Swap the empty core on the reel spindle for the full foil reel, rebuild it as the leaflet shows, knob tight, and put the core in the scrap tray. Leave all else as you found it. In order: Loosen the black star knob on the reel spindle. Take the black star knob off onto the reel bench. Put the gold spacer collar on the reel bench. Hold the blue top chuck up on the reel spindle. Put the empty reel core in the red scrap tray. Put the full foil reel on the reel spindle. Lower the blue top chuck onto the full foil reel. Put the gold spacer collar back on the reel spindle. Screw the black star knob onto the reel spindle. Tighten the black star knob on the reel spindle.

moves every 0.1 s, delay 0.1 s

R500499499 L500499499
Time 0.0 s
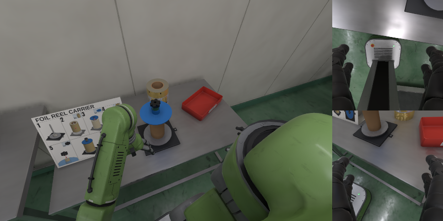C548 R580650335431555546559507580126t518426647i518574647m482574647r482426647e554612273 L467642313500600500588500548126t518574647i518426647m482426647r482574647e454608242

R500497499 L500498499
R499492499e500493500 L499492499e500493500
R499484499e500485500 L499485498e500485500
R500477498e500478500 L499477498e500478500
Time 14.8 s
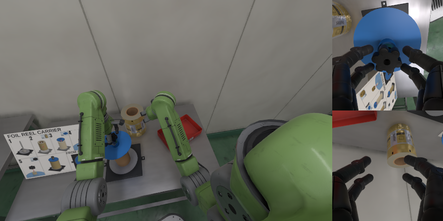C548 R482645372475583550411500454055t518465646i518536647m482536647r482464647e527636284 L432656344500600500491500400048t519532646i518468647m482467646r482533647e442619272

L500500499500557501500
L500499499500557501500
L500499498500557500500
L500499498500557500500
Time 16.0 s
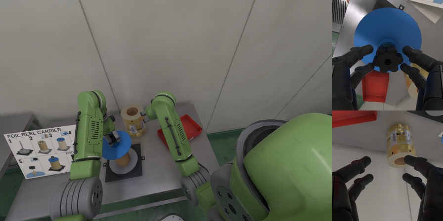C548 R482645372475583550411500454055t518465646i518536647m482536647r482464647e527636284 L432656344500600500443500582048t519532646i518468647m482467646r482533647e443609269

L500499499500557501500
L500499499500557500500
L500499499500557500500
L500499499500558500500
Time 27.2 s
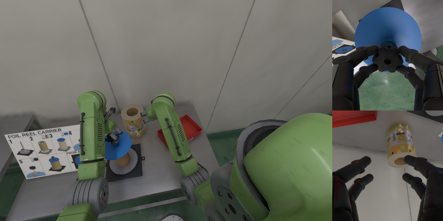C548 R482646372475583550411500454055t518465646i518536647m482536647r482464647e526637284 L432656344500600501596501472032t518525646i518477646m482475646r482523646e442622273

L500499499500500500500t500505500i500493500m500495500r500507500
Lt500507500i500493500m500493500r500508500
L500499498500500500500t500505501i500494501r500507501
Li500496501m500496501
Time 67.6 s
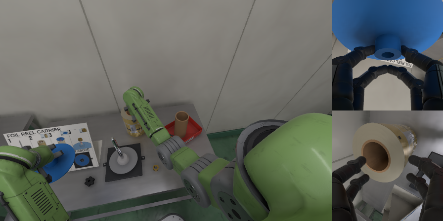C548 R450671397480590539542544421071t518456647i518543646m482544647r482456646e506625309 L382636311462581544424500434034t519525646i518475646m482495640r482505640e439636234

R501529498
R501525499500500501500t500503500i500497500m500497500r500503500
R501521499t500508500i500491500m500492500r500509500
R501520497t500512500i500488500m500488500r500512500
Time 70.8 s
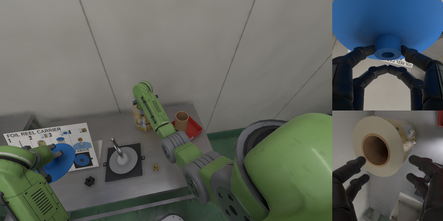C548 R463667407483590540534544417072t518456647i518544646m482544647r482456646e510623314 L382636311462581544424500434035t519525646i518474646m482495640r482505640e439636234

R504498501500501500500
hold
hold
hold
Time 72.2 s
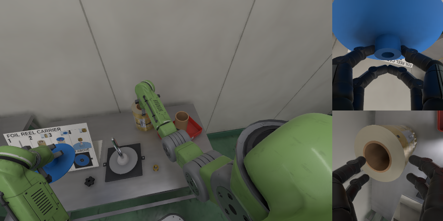C548 R465668408484590541533544416072t518456647i518544646m482544647r482456646e511622315 L382636311462581544424500434035t519525646i518474646m482495640r482505640e439636234

R500529499501500500500
R501529498
R501525498t500503500i500497500m500497500r500503500
R501521499t500508500i500491500m500492500r500509500
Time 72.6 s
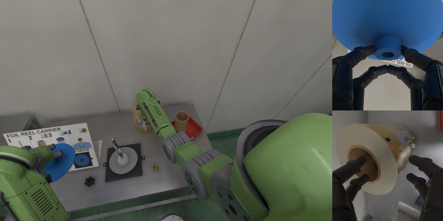C548 R464680408484590541533544416072t518456647i518544646m482544647r482456646e511624314 L382636311462581544424500434035t519525646i518474646m482495640r482505640e439636234

R501516499t500512500i500488500m500488500r500512500
R501510499t500512500i500488500m500488500r500512500
Rt500504500i500488500m500488500r500512500
Rt500501500i500492500m500492500r500508500
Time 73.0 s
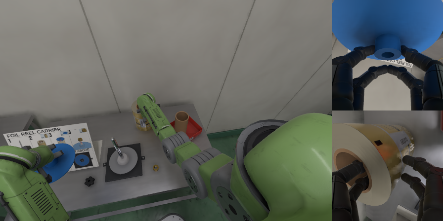C548 R464687408484590541533544416049t518467647i518532647m482531647r482469646e511625314 L382636311462581544424500434035t519525646i518474646m482495640r482505640e439636234

Rt500509498i500490497m500489497r500510497
Rt500523493i500475490m500474490r500526490
Rt500534487i500461481m500460480r500541480
Ri500461481m500460480r500541480
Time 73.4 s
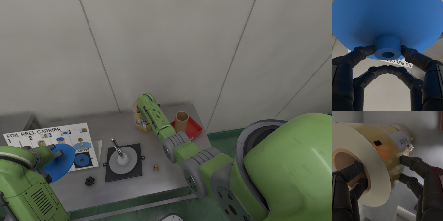C548 R464688408484590541533544416041t518469646i518527646m482527646r482472646e511625314 L382636311462581544424500434035t519525646i518474646m482495640r482505640e439636234

Rt501528489
Rt501526491i500460481
hold
hold
hold
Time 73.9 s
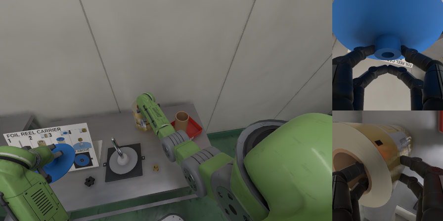C548 R464688408485591539534542416037t518473645i518527646m482527646r482474645e510624315 L382636311462581544424500434035t519525646i518474646m482495640r482505640e439636234

hold
R501493498
R501486498 Li501543478m500519489
R500479497 Li501543478
R499472496503499502500t501524491i500460480m500459479 Li501543478
R496458491504497503500t501524489i500460481m500460480r500537481 Lt499469487i501543478
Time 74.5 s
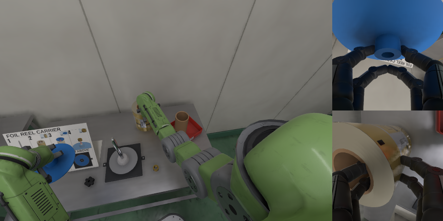C548 R465687406486592537534540415036t518475645i518527646m482527646r482475646e511624313 L382637310462581544424500434035t519525646i518474646m482495640r482505640e439636233

R493445485506496503500 Li501543478
R492432477506495503500 Li501543478
R492430474505494503500 Li501543478
R491431476505494503500 Li501543478
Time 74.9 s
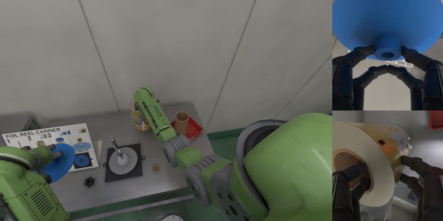C549 R464673399484592536538539416036t518475645i518527646m482527646r482476646e511625309 L383636310462581544424500434035t518525646i518474646m482495640r482505640e439636232

R491436477505494503500
R492437477505494503500
R492436477505494503500
R493434476505494503500
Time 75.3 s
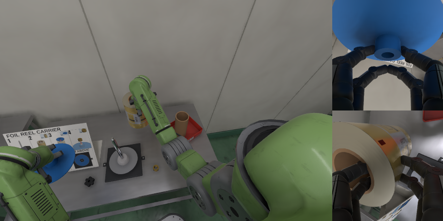C548 R461651390481592534545539420036t518476645i518527646m482528646r482476646e511623307 L383636310462581544425500434035t518525646i518474646m482495640r482505640e439636233

R493435474505494503500
R493435472505494503500
R492437470504494504500
R491441466504493504500
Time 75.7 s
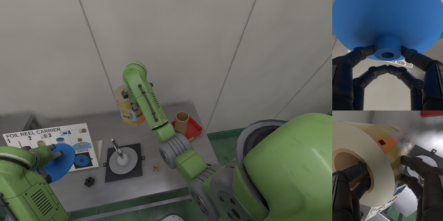C548 R458631381478592533551540424036t518476645i518527646m482527646r482476646e508616306 L383636310462581544424500434035t518525646i518474646m482495640r482505640e439636233

R490447462504493503500e494482490
R489454455504493503500e497487482 Le499498501
R488461450504492504500
R487471446504492504500
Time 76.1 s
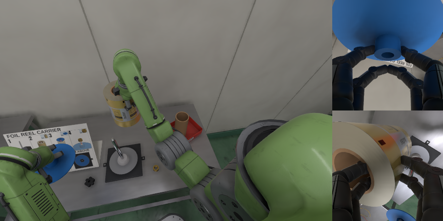C548 R454616369475592531557540428036t518476645i518527646m482527646r482476646e506608301 L383637310462581544424500434035t518525646i518474646m482495640r482505640e439636233

R487478444504493503500
R487484445503494503500
R488488448503494504500
R491490458503495504500
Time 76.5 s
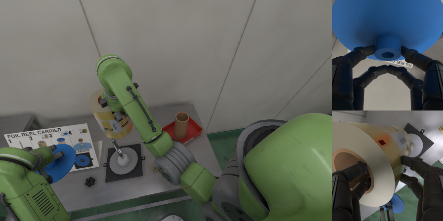C548 R448610346472591529564541435035t518476645i518527646m482527646r482476646e507607290 L383638310462581544424500434035t518525646i518474646m482495640r482505640e439637233

R494489470503497504500
R498488484e508499489 Le499500502
R501488493e507499493
Re505502497 L503497498500500500500
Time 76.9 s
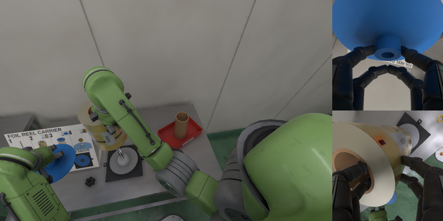C548 R444611334470592527567540438036t518476645i518528646m482528646r482476646e509607284 L383638311462581544424500434035t518525646i518474646m482495640r482505640e439637234

hold
L502498498
hold
hold
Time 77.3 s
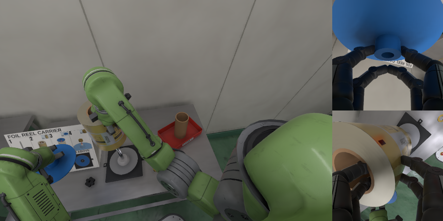C548 R444611334470591528567541438035t518476645i518527646m482528646r482476646e509606283 L383638310462581544425500434035t518525646i518474646m482495640r482505640e439637233

R502503496
R502517497
R502532498
R501536498503499503500
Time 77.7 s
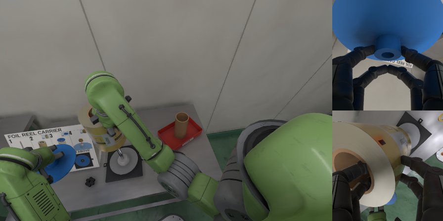C548 R444616334470591528567541438035t518476645i518528646m482528646r482476646e510610283 L383638311462581544424500434035t518525646i518474646m482495640r482505640e439637234

R501539498
R501540497502500503500
R502542497
R501545497502500502500
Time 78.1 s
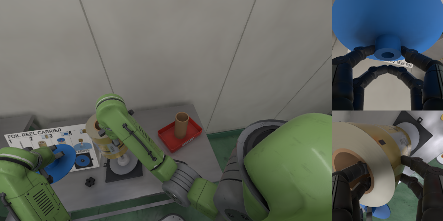C548 R443635334470592527568540438035t518476645i518527646m482528646r482476646e513623280 L383638311462581544424500434035t518525646i518474646m482495640r482505640e439637233

R501548498
R501548499
R501541499502500503500
R501532499
